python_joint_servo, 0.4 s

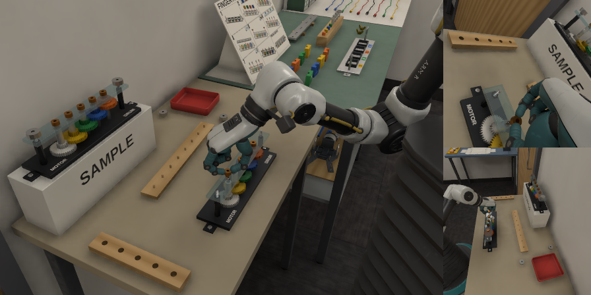R joints -1 16 124 10 -85 13, 417 -289 83, 0 0 -100, 100 -8 0, 4, tips 18 33 106, 19 59 108, 6 45 62, -10 42 56, -22 42 51. Torso joints 371. Base. Camera 605 302 608, -23 -77 -59, -96 28 0
arm.servo_j([-0.019, 0.278, 2.170, 0.167, -1.475, 0.224])
arm.gripper.move(0.004)
arm.move_thumb(0.018, 0.033, 0.106)
arm.move_index(0.019, 0.059, 0.108)
arm.move_middle(0.006, 0.045, 0.062)
arm.move_ring(-0.010, 0.042, 0.056)
arm.move_little(-0.022, 0.042, 0.051)
torso.move(0.371)
base.move(0.000, 0.000, 0.000)

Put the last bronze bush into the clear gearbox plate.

arm.servo_j([-0.018, 0.269, 2.168, 0.160, -1.475, 0.218])
arm.gripper.move(0.000)
arm.move_thumb(0.018, 0.035, 0.104)
arm.move_index(0.019, 0.054, 0.105)
arm.move_middle(0.007, 0.044, 0.063)
arm.move_ring(-0.011, 0.042, 0.057)
arm.move_little(-0.021, 0.041, 0.052)
